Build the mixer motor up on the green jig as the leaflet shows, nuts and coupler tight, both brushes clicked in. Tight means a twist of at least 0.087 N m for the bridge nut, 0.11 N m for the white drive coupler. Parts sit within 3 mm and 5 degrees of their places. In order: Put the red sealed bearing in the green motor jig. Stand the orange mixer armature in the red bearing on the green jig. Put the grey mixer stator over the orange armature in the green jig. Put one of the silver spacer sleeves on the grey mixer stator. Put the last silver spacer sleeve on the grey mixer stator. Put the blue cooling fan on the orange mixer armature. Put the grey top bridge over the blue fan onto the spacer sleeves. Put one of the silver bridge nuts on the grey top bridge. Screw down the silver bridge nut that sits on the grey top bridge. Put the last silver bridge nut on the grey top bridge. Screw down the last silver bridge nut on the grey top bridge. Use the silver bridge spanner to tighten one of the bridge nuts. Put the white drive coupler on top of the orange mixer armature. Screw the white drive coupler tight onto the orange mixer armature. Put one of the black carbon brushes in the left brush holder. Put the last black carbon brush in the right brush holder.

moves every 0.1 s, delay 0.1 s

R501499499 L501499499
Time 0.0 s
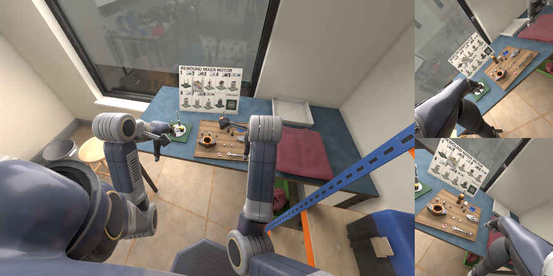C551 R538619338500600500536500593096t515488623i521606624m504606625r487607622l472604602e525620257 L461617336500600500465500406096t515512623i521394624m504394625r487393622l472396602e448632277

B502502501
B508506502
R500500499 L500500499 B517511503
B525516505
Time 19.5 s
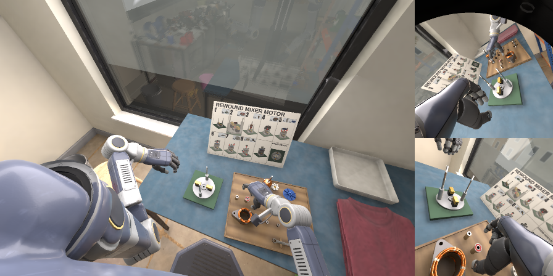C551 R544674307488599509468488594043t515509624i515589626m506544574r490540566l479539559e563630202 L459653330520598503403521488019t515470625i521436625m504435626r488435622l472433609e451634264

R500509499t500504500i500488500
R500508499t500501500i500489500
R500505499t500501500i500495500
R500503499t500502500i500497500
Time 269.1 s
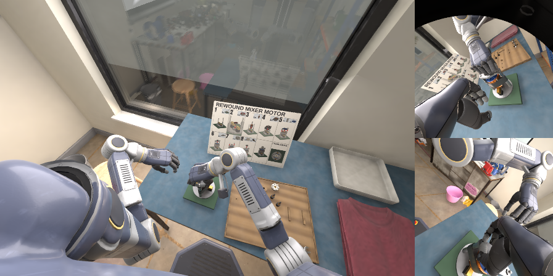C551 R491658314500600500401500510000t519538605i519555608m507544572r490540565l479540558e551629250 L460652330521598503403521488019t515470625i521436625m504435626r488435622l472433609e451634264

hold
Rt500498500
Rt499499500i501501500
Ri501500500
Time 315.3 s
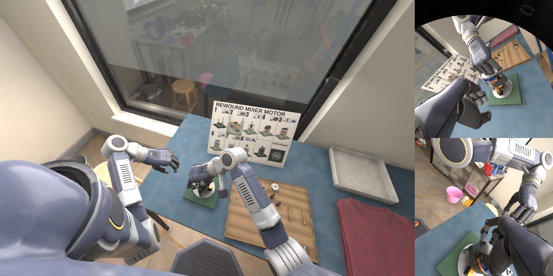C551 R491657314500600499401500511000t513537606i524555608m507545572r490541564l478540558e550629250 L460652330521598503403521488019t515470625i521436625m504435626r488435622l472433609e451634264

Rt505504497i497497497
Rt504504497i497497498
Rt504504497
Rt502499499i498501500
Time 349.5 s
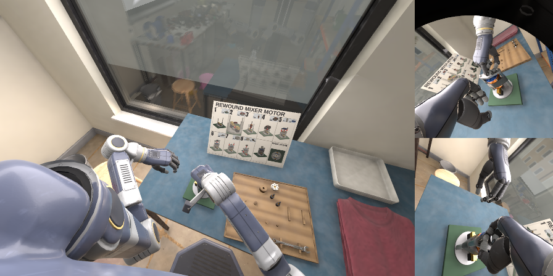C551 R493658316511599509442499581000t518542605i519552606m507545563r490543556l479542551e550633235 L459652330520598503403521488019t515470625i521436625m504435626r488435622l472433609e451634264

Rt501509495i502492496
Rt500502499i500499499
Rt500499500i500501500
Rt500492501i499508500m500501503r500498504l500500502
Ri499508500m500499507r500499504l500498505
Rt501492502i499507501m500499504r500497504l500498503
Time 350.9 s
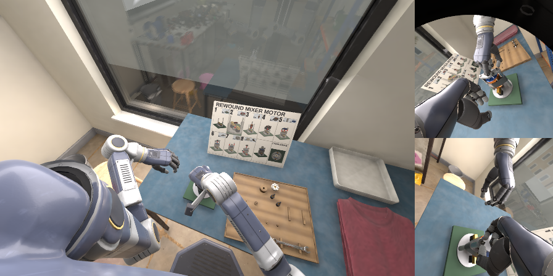C551 R492657315510599509433500574005t518532607i518561608m507544572r490540566l479539559e551633235 L460652330521598503403521488019t515470625i521436625m504435626r488435622l472433609e451634264

R501500499500483500500
R500500499500482500500
R500499499500482500500
R500499499500483500500
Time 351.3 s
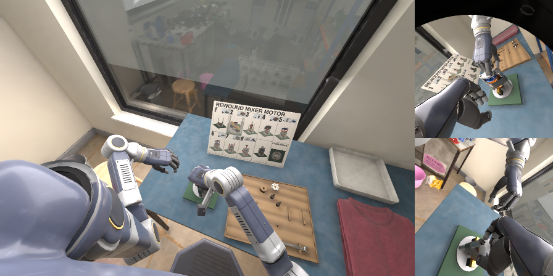C551 R492657315507599512416500554005t518532607i518561608m507544574r490540566l479539560e551633237 L460652330521598503403521488019t515470625i521436625m504435626r488435622l472433609e451634264

R500500499500483501500
R500500499500482501500
R501499499500482500500
R500499499500482500500
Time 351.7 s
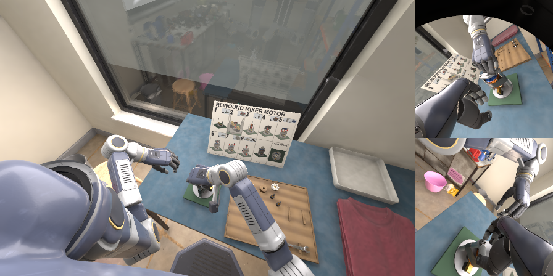C551 R491657315503599513404500529005t518532607i518561608m507544574r490540566l479539560e552632241 L460652330521598503403521488019t515470625i521436625m504435626r488435622l472433609e451634264

R500500499500483500500
R501500499500483500500
R501499499500483500500
R500499499500484500500
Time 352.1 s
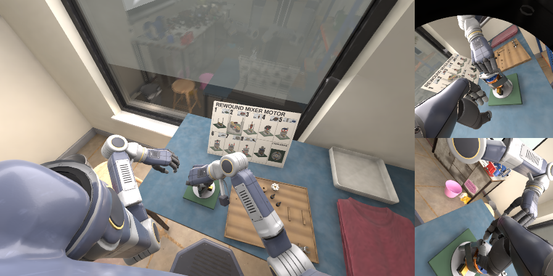C551 R491657315500599514400500502005t518532607i518561608m507544574r490540566l479539560e552630247 L460652330521598503403521488019t515470625i521436625m504435626r488435622l472433609e451634264

R500500499500485500500
R500500499500487500500
R501499499500490500500
R501499499500492500500
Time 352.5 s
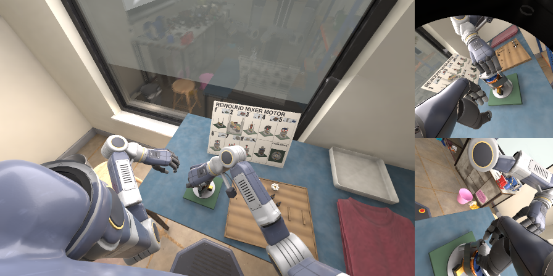C551 R491657315497599514402500479005t518532607i518561608m507544574r490540566l479539560e552628253 L459652330521598503403521488019t515470625i521436625m504435626r488435622l472433609e451634264

R501499499500494500500
R501500498500495500500
hold
R500499499500499500500
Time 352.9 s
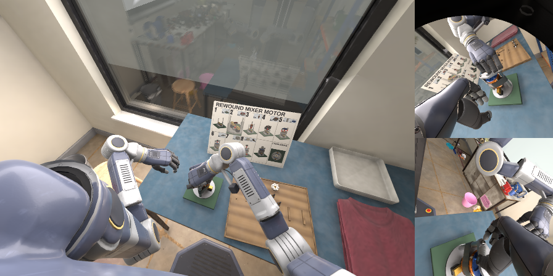C551 R491657315496599513405500469005t518532607i518561608m507544574r490540566l479539560e552626255 L459652330521598503403521488019t515470625i521436625m504435626r488435622l472433609e451634264

hold
hold
hold
R500500498
R500501498
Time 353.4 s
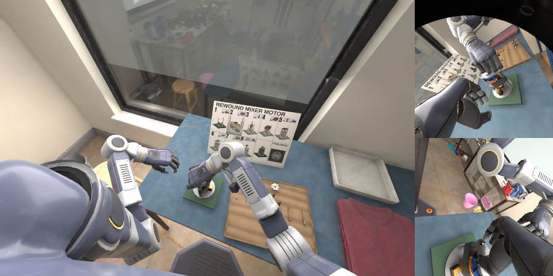C551 R491657315496599513405500468005t518532607i518561608m507544574r490540566l479539560e552626256 L460652330521598503403521488019t515470625i521436625m504435626r488435622l472433609e451634264

R500502498
hold
R501501499
R500501499
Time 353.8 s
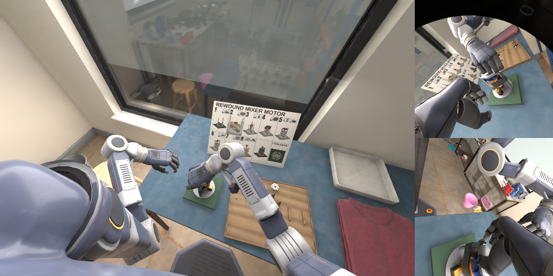C551 R491658315496599513405500468005t518533607i518561608m507544574r490540566l478539560e552626256 L460652330521598503403521488019t515470625i521436625m504435626r488435622l472433609e451634264

R500501499
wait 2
Rt500505500i501495500
hold
Ri500499499
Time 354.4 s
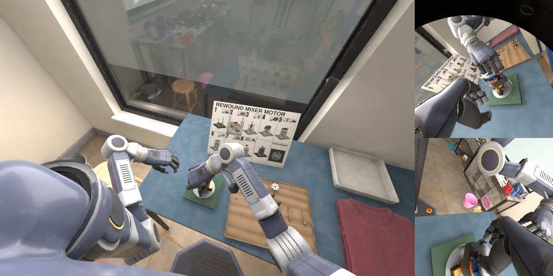C551 R491658315495599513405500468003t518534606i518560609m507544574r490540566l478539560e552626256 L459652330521598503403521488019t515470625i521436625m504435626r488435622l472433609e451634264

Rt500499499i500498498
Rt501506496i501491495m500499498r500500498l501500498
Rt501511493i502485492m500500497r500500497l501500497
Rt502515492i503484491r500500497
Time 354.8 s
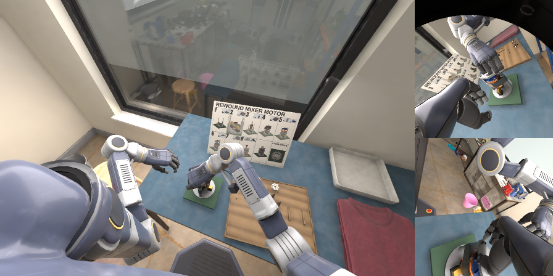C551 R491658315496599513405500468000t518535605i519556606m507544573r490540565l479539559e552626256 L460652330521598503403521488019t515470625i521436625m504435626r488435622l472433609e451634264

Rm500500497r500500497l501500497
Rt502514493i498488493m500500497r500500497
R500499499t504514493m500500497r500500497l500500498
Rt503514492i502487492m500500497r500500497l500500498
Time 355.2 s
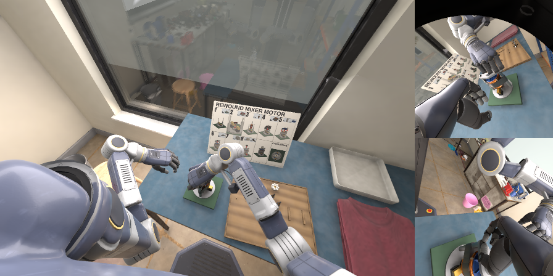C551 R491658315496599513405500468000t516537605i520555606m507544569r490540561l480539555e552626256 L459652330520598503403521488019t515470625i521436625m504435626r488435622l472433609e451634264

Rm500500497r500500497l500500498
hold
R500500500t502510494i501490494
Rt501503499i501497499m500500501r500500501
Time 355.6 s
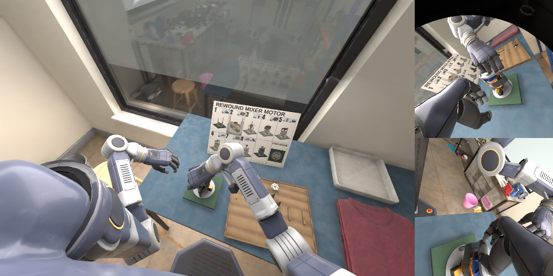C551 R491658315496599513405500468000t516537605i519555607m507544566r490540558l480539553e552626256 L459652330520598503403521488019t515470625i521436625m504435626r488435622l472433609e451634264

Rt500499500i500501500l500500501
Rt499497500i496503500
R501500499t500496500i499505500m500500501r500500501
Rt500498500i498504500m500500502r500500501l500500501
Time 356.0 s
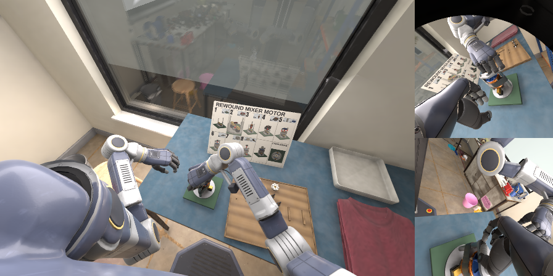C551 R491658315496599513405500468000t516535605i520556607m507544567r491540560l479539554e552626256 L459652330521598503403521488019t515470625i521436625m504435626r488435622l472433609e451634264

Rm500500503r500500503l500500503
Ri498502501m500499504r500500503
Rt501500501r499500503l500500503
R501500499498502499500t501499501m500500503r499500502
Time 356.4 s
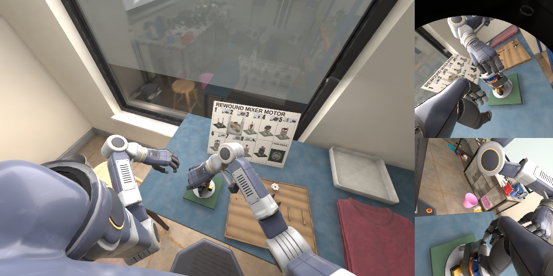C551 R491658315496599513405500468003t517534605i519560607m507544571r491540563l478539557e552626256 L459652330521598503403521488019t515470625i521436625m504435626r488435622l472433609e451634264

R501500499497504499500r500500502l501500502
Rl501500501
R501500498
R501500498500500500500m499500501r500501501
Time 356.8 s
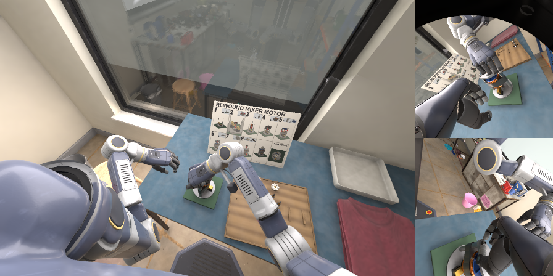C551 R491658315497599510404500471004t517533606i518561608m507544573r491540565l479539559e552626256 L460652330521598503403521488019t515470625i521436625m504435626r488435622l472433609e451634264

hold
Rt500505500l500500501
R501500499
R502500499
Rt500500501
Rt501503498i501493497m500500499r500500499l501500499
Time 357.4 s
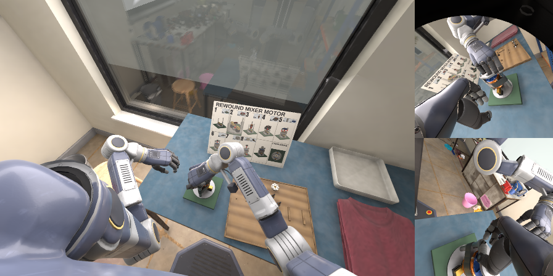C551 R491658315497599510404500471001t517537606i518562608m506544574r491540566l478539560e552626256 L460652330521598503403521488019t515470625i521436625m504435626r488435622l472433609e451634264

Rt502509494i502487493m500500497r500500497l501500497
Rt502514491i503483490
Ri502487492m500500497r499500497l501500497
Rm500500497r499500497l501500497
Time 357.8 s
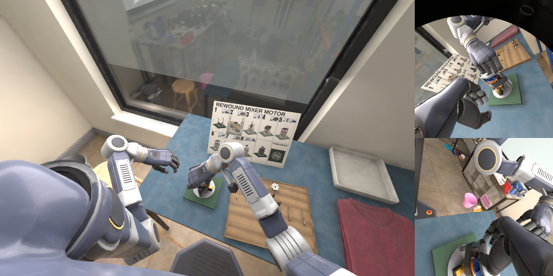C551 R491658315497599510404500471000t518537605i519558607m506544571r491540563l479539557e552626256 L460652330521598503403521488019t515470625i521436625m504435626r488435622l472433609e451634264

Ri502486492m500500497
Rm500500497r500500497l500500498
R500500498t502513492m500500497r500501497l500500498
hold
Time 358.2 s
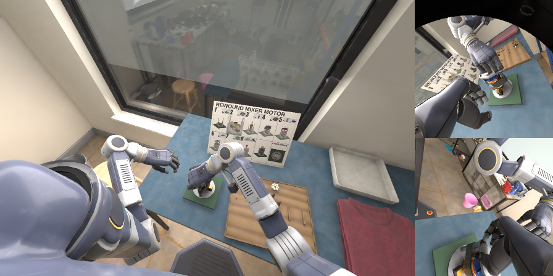C551 R491658314497599510404500471000t517538605i519557607m506544568r490540560l480539554e552626256 L459652330521598503403521488019t515470625i521436625m504435626r488435622l472433609e451634264

R500500500500501500500t503513493i503488493m500500497r500501497l500501498
R500500500500505500500t503514492i503487492m500500497r500501498
R500500500500510500500
R500500500500512500500m500501498r500501499l500501499
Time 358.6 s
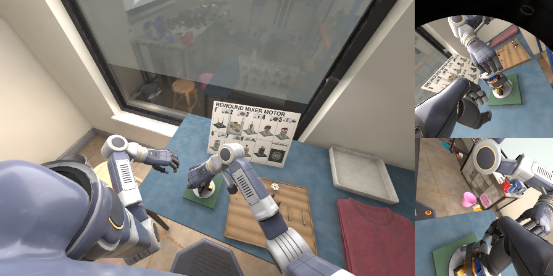C551 R491658314498599510403500476000t517538605i519557607m506544564r490542557l479540552e552627255 L459652330520598503403521488019t515470625i521436625m504435626r488435622l472433609e451634264

R500500500500512500500r500501499
R500500500501512500500
R500500499501512500500
R500500499500511500500l499501500
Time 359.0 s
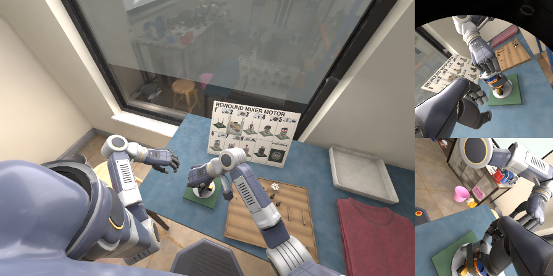C551 R491658314500599511400500494000t517538605i519557607m506545563r490543556l479541551e552629251 L459652330521598503403521488019t515470625i521436625m504435626r488435622l472433609e451634264

R500500499500511500500
R500500499500512500500
R500500499500511501500
hold
